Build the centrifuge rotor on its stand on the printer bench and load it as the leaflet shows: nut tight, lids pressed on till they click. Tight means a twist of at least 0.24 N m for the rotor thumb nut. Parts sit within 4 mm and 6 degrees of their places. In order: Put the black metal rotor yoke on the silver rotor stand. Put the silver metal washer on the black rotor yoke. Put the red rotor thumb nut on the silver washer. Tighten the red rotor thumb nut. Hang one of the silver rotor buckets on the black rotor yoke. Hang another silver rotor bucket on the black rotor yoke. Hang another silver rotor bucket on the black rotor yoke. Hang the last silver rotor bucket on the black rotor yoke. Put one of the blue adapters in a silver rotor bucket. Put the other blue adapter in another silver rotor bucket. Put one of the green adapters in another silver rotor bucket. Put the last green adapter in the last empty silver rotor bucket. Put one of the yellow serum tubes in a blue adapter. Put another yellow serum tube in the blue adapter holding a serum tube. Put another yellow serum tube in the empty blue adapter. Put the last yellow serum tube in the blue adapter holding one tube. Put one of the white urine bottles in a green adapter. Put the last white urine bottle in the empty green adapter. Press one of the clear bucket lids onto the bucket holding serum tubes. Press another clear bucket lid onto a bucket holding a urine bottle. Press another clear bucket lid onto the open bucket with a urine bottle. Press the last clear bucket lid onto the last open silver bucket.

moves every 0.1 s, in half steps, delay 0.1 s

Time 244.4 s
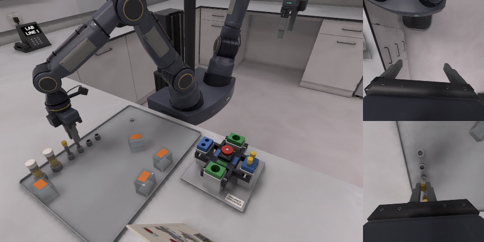C539 R401624386500600500583500444015e459525420 L601563469500600500562500578110e575515542

R503436501
R504422500
R506432500
R509450501
R505476502
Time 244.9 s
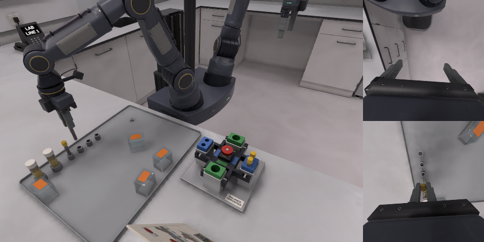C539 R401609386500600500583500444015e464522423 L601563469500600500562500578110e575515542

hold
hold
hold
R509482501
R523466498
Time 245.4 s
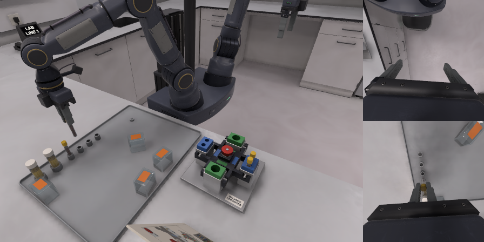C539 R402606386501600500583500444015e465521424 L601563469500600500562500578110e575515542

R547458493
R571458491
R590470490
R596488490
R600498487
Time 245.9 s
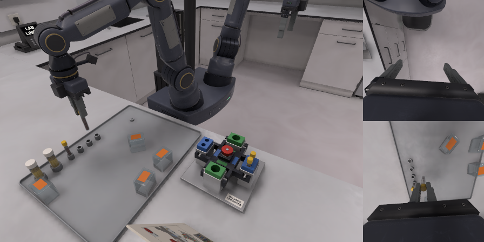C539 R422597383500600500583500444015e479515432 L601563469500600500562500578110e575515542

R600500487e544488533
R601502486
R601502486
R601502486
R602502488
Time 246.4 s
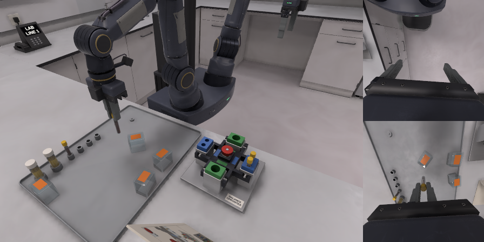C539 R449597378500600500583500444015e488513441 L601563469500600500562500578110e575515542

R602502488
R600502489e518498519
R601500486e514498514
R603500483e505500509
R601500484e496500501
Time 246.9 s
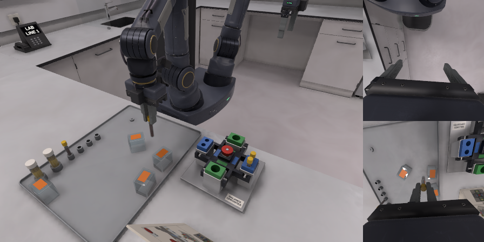C539 R475598374500600500583500444015e492512446 L601563469500600500562500578110e575515542

R600502487
R600502487
R597502486
R587500487
R576500491
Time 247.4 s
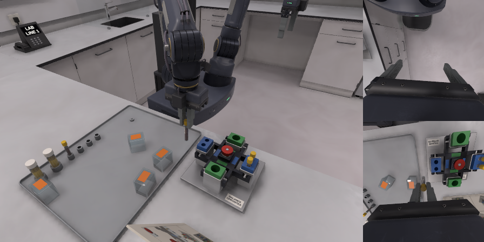C539 R504599370500600500583500444015e486513440 L601563469500600500562500578110e575515542

R553500493e476506470
R535500496e483506477
R516498498e489504487
R503498501e495502498
hold
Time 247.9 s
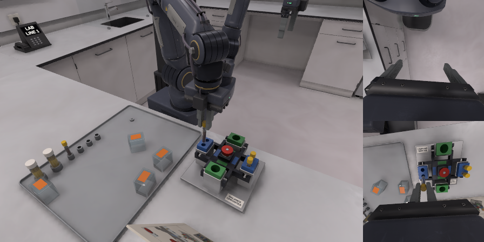C539 R513599368500600500583500444015e481514435 L601563469500600500562500578110e575515542

hold
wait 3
R497498503
hold
hold
hold
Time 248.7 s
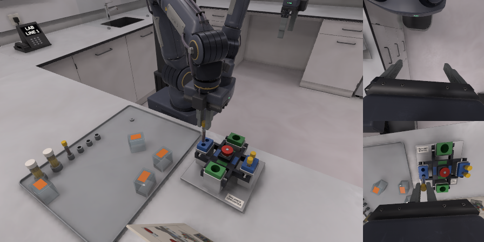C539 R513599368500600500583500444015e482514436 L601563469500600500562500578110e575515542

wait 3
R501504504
R501510504
R501514504
R500516504
R499520503
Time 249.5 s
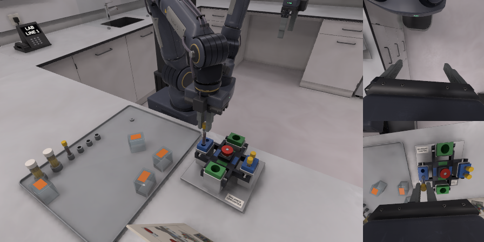C539 R513602369500600500583500444015e480515434 L601563469500600500562500578110e575515542

R498524501
R500532500
R500538500
R500538500
R499534503
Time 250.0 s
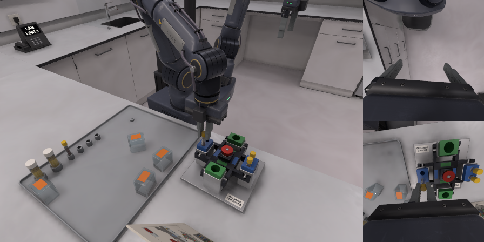C539 R513610368500600500583500444015e473518427 L601563469500600500562500578110e575515542

R499524503e479514478
R499514503498500501500e486508486
hold
hold
hold
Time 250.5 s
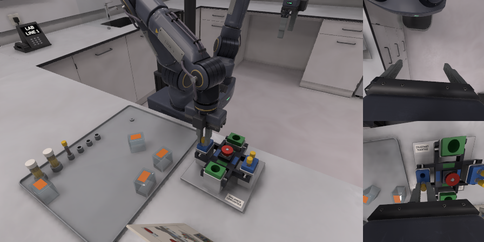C539 R513615369500600500583500444015e467521422 L601563469500600500562500578110e575515542

hold
hold
hold
hold
hold
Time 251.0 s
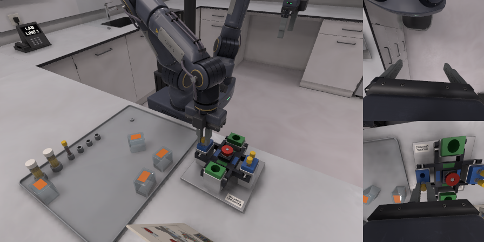C539 R513615368500600500583500444015e468521422 L601563469500600500562500578110e575515542

R499498503500500500514
R499498503500500500512
hold
hold
hold
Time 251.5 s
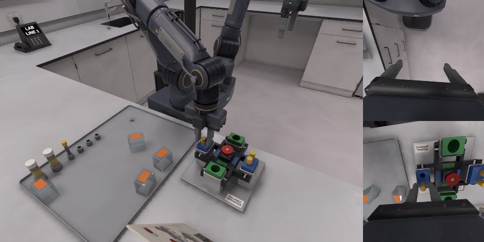C539 R513615369500600500583500444027e468521422 L601563469500600500562500578110e575515542

hold
R499490503
R499472503
R486458503500500500503
R470452505
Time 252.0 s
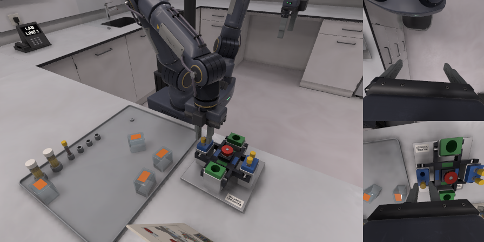C539 R513611368500600500583500444027e470520424 L601563469500600500562500578110e575515542

R447464507
R422484508
R403502508
R395508509
R391510510
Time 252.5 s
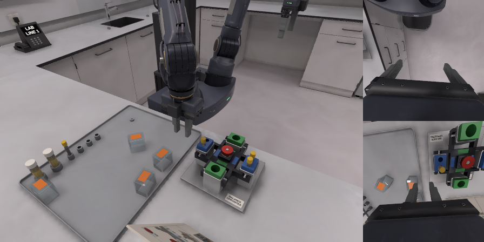C539 R494606370500600500583500444030e487513440 L601563469500600500562500578110e575515542

R395510509
R396510508
R396512508
R396512508
R395510509
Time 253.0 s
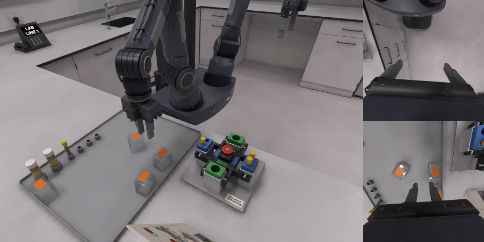C539 R465609372501600500583500444030e486513438 L601563469500600500562500578110e575515542

R396508508
R396508508
R395510509
R395510511
R397510510
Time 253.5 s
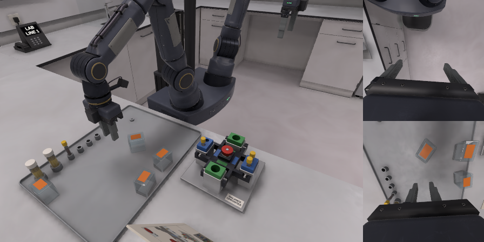C539 R437612374501600500583500444030e477516431 L601563469500600500562500578110e575515542

R395510511
R397510510
R397510510
R405510509
R416508510e457530475
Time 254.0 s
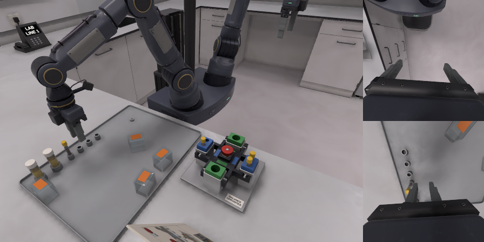C539 R408615376501600500583500444030e463522423 L601563469500600500562500578110e575515542

R433506508e468526476
R458504503
R475502503
hold
hold
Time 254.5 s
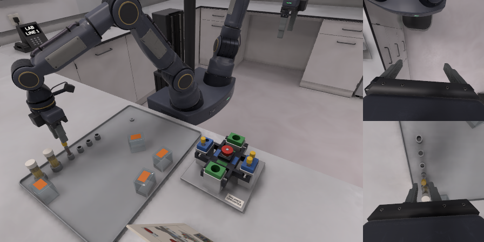C539 R395617377500600500583500444030e455528419 L601563469500600500562500578110e575515542

hold
R501498502
hold
hold
R503498501
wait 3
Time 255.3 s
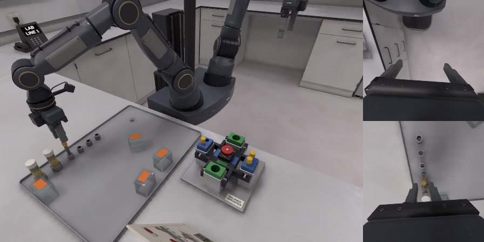C539 R395617377500600500583500444030e455528419 L601563469500600500562500578110e575515542

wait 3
R501510504
R501520504
R501526502
R501526502
R501522502
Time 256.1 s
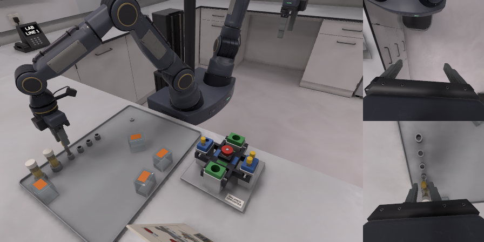C539 R395622377500600500583500444030e454529418 L601563469500600500562500578110e575515542

R501514502
R501508502
hold
hold
R501496502500500500495
hold
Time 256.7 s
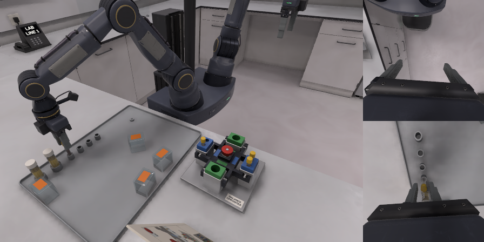C539 R395625377500600500583500444030e453530417 L601563469500600500562500578110e575515542

R501498502
hold
R501498502500500500495
hold
R501498502500500500495
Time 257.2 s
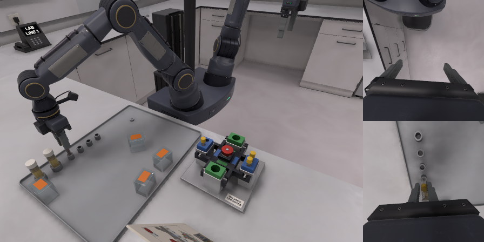C539 R395625377500600500583500444020e453530417 L601563469500600500562500578110e575515542

hold
R501498502498500501495
hold
R501496504
R503480503
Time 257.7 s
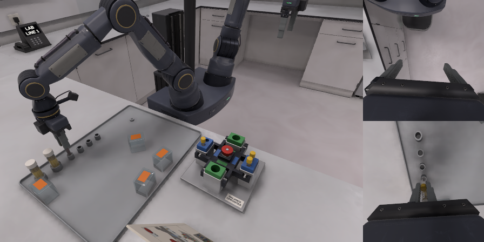C539 R395625377500600500583500444015e453530417 L601563469500600500562500578110e575515542

R503458503
R503434501
R503420503
R505430502
R507452502
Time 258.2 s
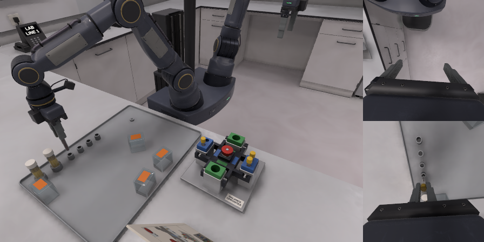C539 R396610378500600499583500444015e458526420 L601563469500600500562500578110e575515542

R505474502
hold
hold
hold
hold
R511482500
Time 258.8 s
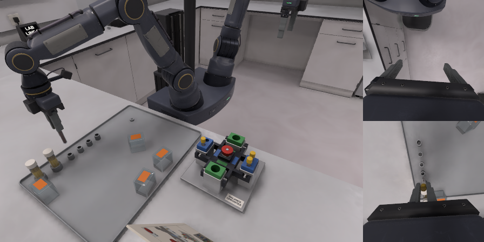C539 R397606378500600500583500444015e459525420 L601563469500600500562500578110e575515542

R523462500
R548448502
R572448503
R590458501
R600474499
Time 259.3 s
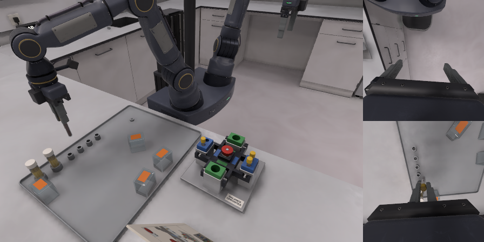C539 R406596377499600499583500444015e467520425 L601563469500600500562500578110e575515542

R608484498
R608488498
R608488498
R608490498e548488538
R608490498
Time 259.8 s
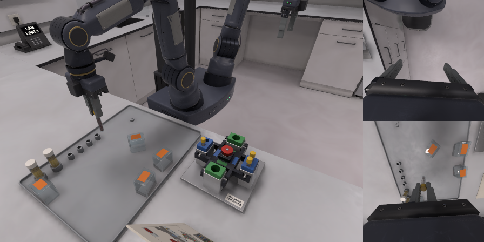C539 R435592376499600499583500444015e483514436 L601563469500600500562500578110e575515542

R608490498
R610488498501500497500
R608488498
R607488497
R607488497e522500524
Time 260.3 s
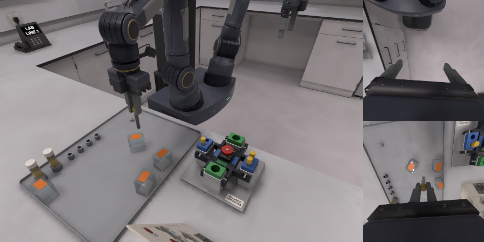C539 R465589375500600500583500444015e492512446 L601563469500600500562500578110e575515542

R608486498
R606488499
R606490499
R608492498e504500499
R604502498e502500489
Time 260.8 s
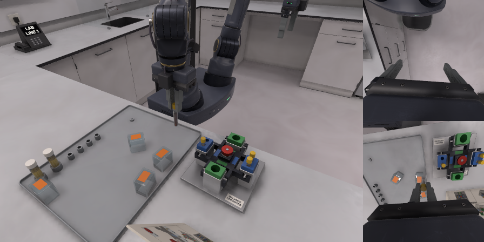C539 R494586374499600500583500444015e495512451 L601563469500600500562500578110e575515542

R591516498e497500480
R566540499
R540556498
R516552498
R502534499
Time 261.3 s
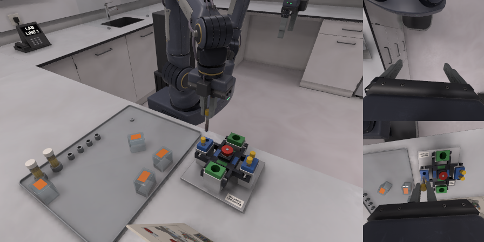C539 R516594374500600500583501444015e494512445 L601563469500600500562500578110e575515542

R499516503
hold
hold
hold
hold
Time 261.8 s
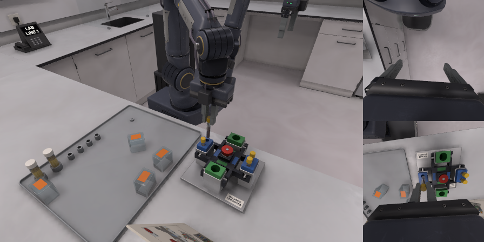C539 R517599373500600500583500444015e493513443 L601563469500600500562500578110e575515542

R496500501
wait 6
R498504505
R496508508
R498512505
R496516501
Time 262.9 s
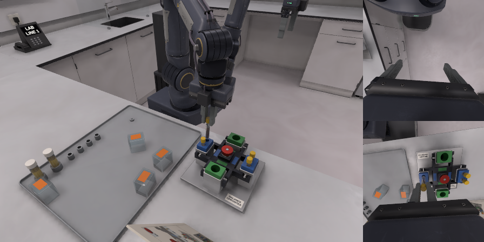C539 R516600374500600500583500444015e493513443 L601563469500600500562500578110e575515542

R498522501
R500524500
R498530501e498502484
R498536501
R498538501
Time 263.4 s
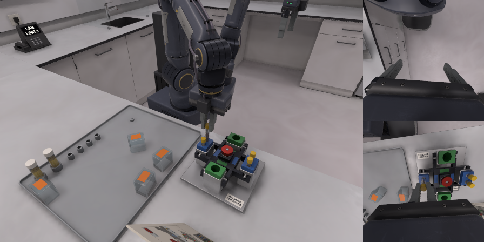C539 R516607374500600500583500444015e492513439 L601563469500600500562500578110e575515542

R498534501
R499524503
R499516503
hold
hold
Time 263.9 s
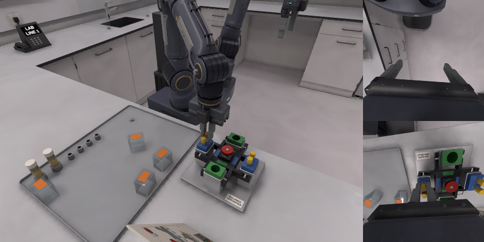C539 R516615374500600500583500444015e491514435 L601563469500600500562500578110e575515542

R499498503
hold
hold
hold
hold
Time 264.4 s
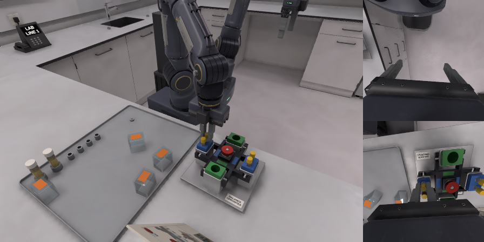C539 R516615374500600500583500444015e491514435 L601563469500600500562500578110e575515542

hold
hold
R499498503500500500514
R499498503500500500512
hold
